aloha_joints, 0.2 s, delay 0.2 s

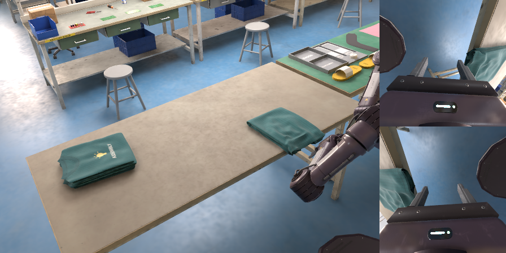R joints 85 17 -129 123 -63 -51 104, 335 -87 16, 44 0 -90, -90 -1 -44, 75. L joints 16 49 -65 130 -29 -78 12, 340 105 32, 48 0 -88, 88 0 48, 75. Torso joints 759. Base. Camera -386 1187 1147, 71 -41 -58, -54 -84 -8
[0.275, 0.857, -1.139, 2.262, -0.506, -1.360, 0.215, 0.68, 1.479, 0.305, -2.254, 2.151, -1.106, -0.899, 1.812, 0.68, 0.759, 0.000, 0.000, 0.000]

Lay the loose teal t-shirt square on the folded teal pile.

[0.906, 0.866, -1.874, 2.241, -0.201, -1.333, 0.395, 0.68, 1.449, 0.256, -2.292, 2.120, -1.155, -1.043, 1.900, 0.68, 0.759, 0.000, 0.000, 0.000]
